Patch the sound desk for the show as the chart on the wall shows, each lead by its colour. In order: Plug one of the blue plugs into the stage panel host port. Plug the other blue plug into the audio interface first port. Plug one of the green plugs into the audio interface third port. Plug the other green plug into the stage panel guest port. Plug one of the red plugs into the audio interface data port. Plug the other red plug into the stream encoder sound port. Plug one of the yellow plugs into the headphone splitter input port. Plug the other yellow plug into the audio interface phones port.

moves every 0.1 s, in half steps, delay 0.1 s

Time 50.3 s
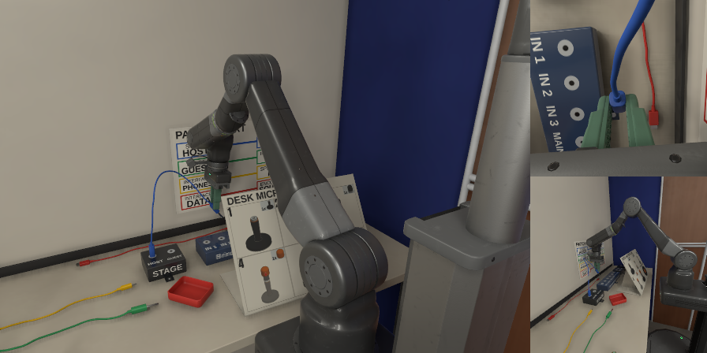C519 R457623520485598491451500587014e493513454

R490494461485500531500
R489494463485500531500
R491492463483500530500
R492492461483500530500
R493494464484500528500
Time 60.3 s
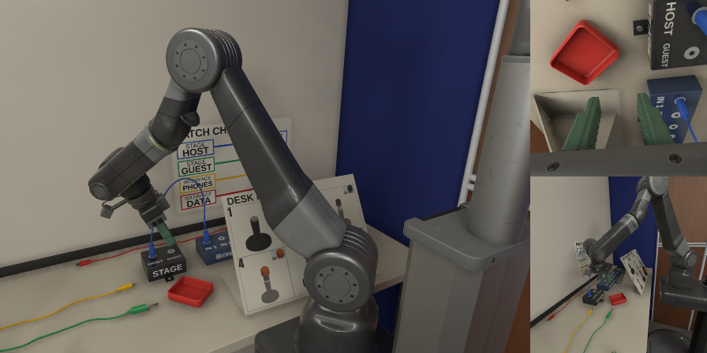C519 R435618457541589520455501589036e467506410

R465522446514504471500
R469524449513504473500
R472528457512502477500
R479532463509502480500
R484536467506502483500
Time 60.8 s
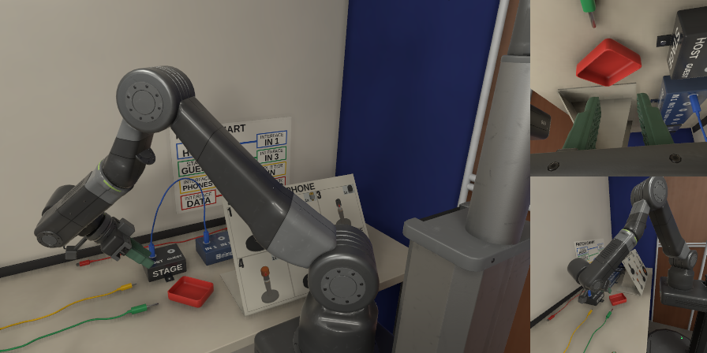C519 R426625443563572529458501591036e450522402

R489538471504502487500
R492534474506502489500
R492528478505502491500
R494520485
R497514491501500496500
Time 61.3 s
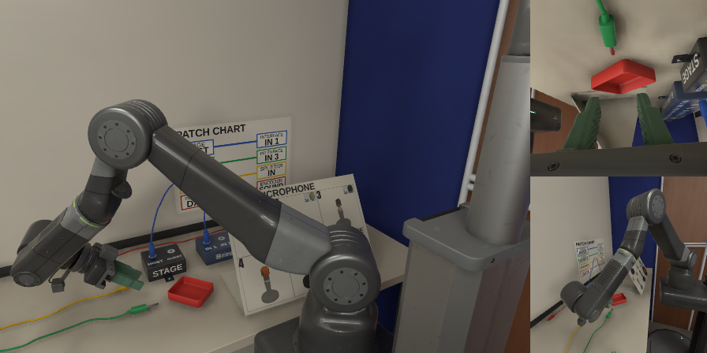C519 R422634436571563531460501591036e442533398

hold
hold
hold
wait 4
R504498501
hold
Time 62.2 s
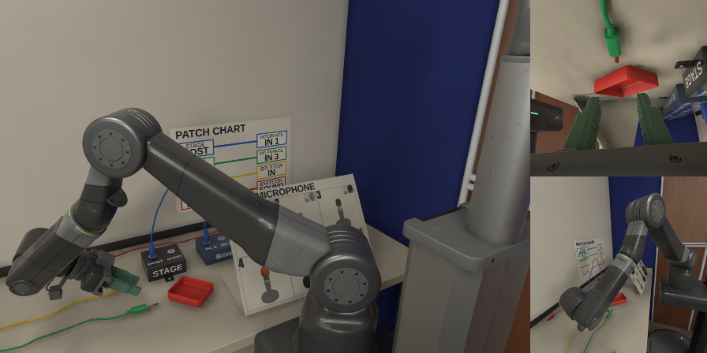C519 R422636435572562531459501591036e441534398

hold
hold
R501506498
R501514498
R501524498
R501530498
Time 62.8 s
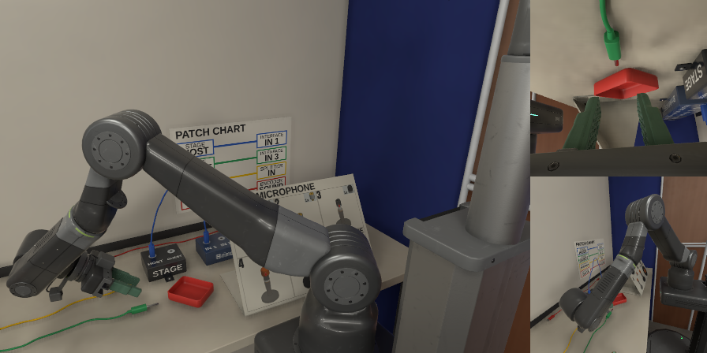C519 R422638436572562531459501591036e440537398

R501536496
R499538496
R499534496
R501528496
R503522499
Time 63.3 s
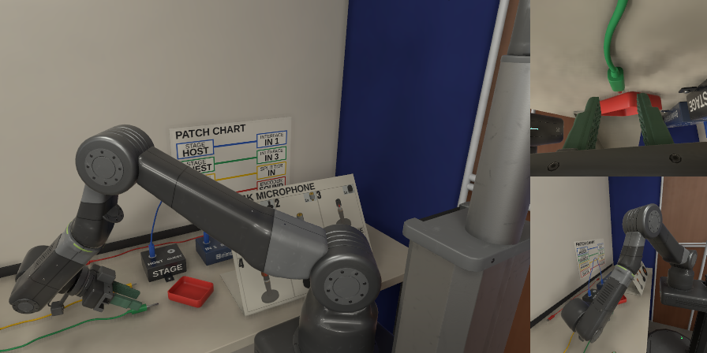C519 R421648435572562531460501591036e436543397

R502518501
R502512501
R501508498
hold
R503500499
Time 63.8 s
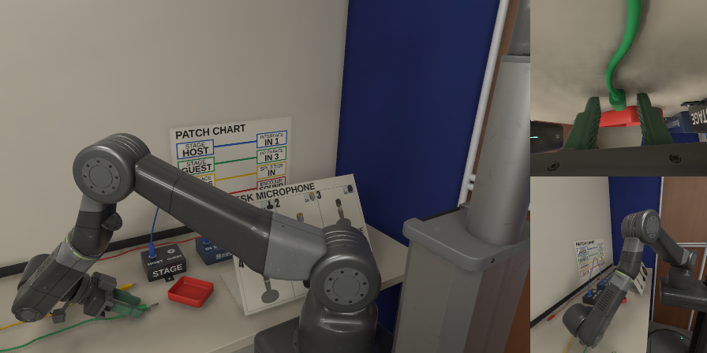C519 R421652435572562531459501591036e435546398

hold
hold
R503498499501500498482
hold
hold
hold
